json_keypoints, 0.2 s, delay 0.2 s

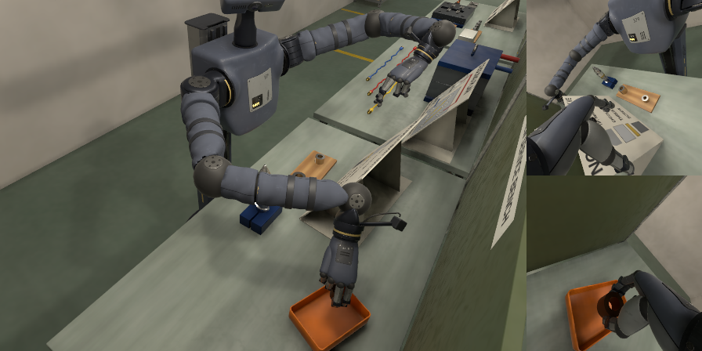R 659 -388 102, 0 0 -100, 40 -92 0, 34, tips 15 21 124, 24 70 125, 6 69 125, -10 43 56, -22 42 51. L 485 215 282, 1 0 -100, 42 91 0, 96, tips 15 12 123, 23 -106 124, 6 -106 125, -10 -40 66, -22 -39 59. Base. Camera 758 -868 838, -43 62 -66, 79 61 5
{"right": {"points": [659.1, -387.8, 221.5, 648.3, -363.1, 101.5, 670.0, -412.4, 101.5], "thumb": [15.1, 20.7, 124.0], "index": [23.6, 70.4, 125.1], "middle": [6.3, 68.7, 124.8], "ring": [-9.9, 42.9, 55.6], "little": [-21.9, 41.7, 50.6]}, "left": {"points": [484.7, 215.0, 402.4, 509.7, 267.7, 282.6, 461.1, 162.4, 282.2], "thumb": [14.9, 12.1, 122.8], "index": [23.3, -105.7, 124.3], "middle": [6.0, -106.2, 125.4], "ring": [-9.8, -40.1, 65.6], "little": [-21.6, -38.5, 59.2]}, "base": [0.0, 0.0, 0.000]}

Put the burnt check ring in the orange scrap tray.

{"right": {"points": [657.8, -397.8, 208.4, 652.3, -379.9, 88.3, 664.5, -417.0, 88.6], "thumb": [17.6, 50.6, 115.0], "index": [20.5, 53.6, 120.2], "middle": [6.2, 56.5, 120.5], "ring": [-10.0, 43.1, 55.2], "little": [-21.2, 41.0, 51.3]}, "left": {"points": [484.2, 215.6, 402.5, 509.1, 268.3, 282.6, 460.5, 162.9, 282.4], "thumb": [15.0, 12.8, 122.7], "index": [23.3, -105.6, 124.4], "middle": [5.9, -106.3, 125.3], "ring": [-9.9, -40.2, 65.7], "little": [-21.4, -38.5, 59.3]}}
